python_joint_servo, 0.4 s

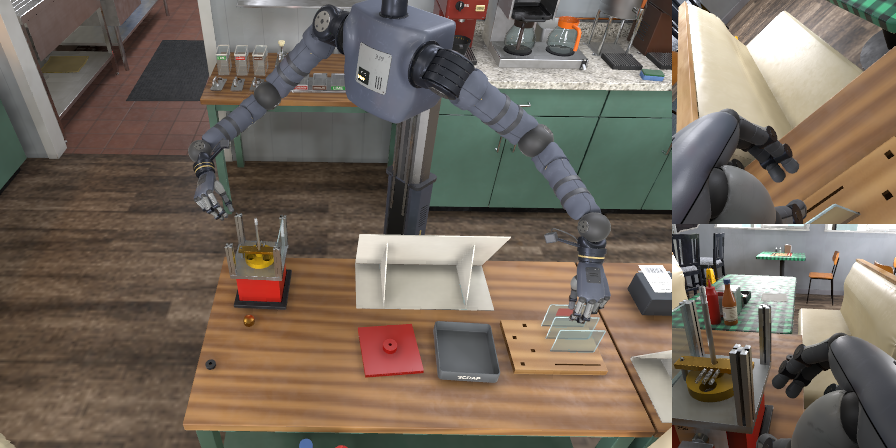R joints 29 31 -33 62 109 -56 -46, 561 -157 999, -18 65 -74, 79 54 28, 41, tips 15 19 124, 24 75 125, 6 75 125, -10 40 66, -21 39 60. L joints -48 31 62 77 71 -45 -23, 97 741 980, 0 0 -100, -73 -69 0, 23, tips 15 -28 124, 24 -66 126, 7 -65 125, -10 -40 66, -21 -39 60. Torso joints 929. Base. Camera 1126 972 2000, -51 -56 -65, -75 66 1
right.servo_j([0.504, 0.546, -0.577, 1.087, 1.903, -0.982, -0.802])
right.gripper.move(0.041)
right.move_thumb(0.015, 0.019, 0.124)
right.move_index(0.024, 0.075, 0.125)
right.move_middle(0.006, 0.075, 0.125)
right.move_ring(-0.010, 0.040, 0.066)
right.move_little(-0.021, 0.039, 0.060)
left.servo_j([-0.844, 0.541, 1.078, 1.349, 1.231, -0.782, -0.402])
left.gripper.move(0.023)
left.move_thumb(0.015, -0.028, 0.124)
left.move_index(0.024, -0.066, 0.126)
left.move_middle(0.007, -0.065, 0.125)
left.move_ring(-0.010, -0.040, 0.066)
left.move_little(-0.021, -0.039, 0.060)
torso.move(0.929)
base.move(0.000, 0.000, 0.000)

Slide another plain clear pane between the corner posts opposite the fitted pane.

right.servo_j([0.504, 0.546, -0.577, 1.086, 1.904, -0.983, -0.803])
right.move_thumb(0.015, 0.018, 0.124)
left.servo_j([-0.716, 0.569, 1.065, 1.012, 1.353, -0.701, -0.677])
left.move_ring(-0.010, -0.040, 0.065)
